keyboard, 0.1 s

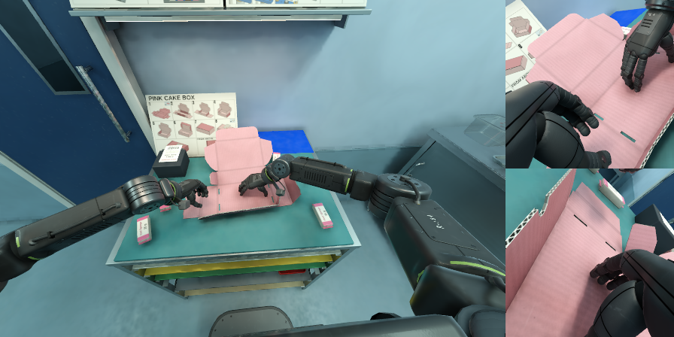R 3 568 402, -2 100 8, -100 -3 8, 81, tips 12 -11 102, 18 89 104, 3 90 105, -11 90 102, -24 88 86. L -169 478 316, 24 97 1, -23 7 -97, 26, tips 13 -20 104, 18 -58 105, 4 -58 106, -10 -59 102, -23 -61 91. Base. Head -5 46. Camera 1452, 0 72 69, 100 0 0

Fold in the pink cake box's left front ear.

R> x8 L> a1 f11 s5 q1 l1 x1
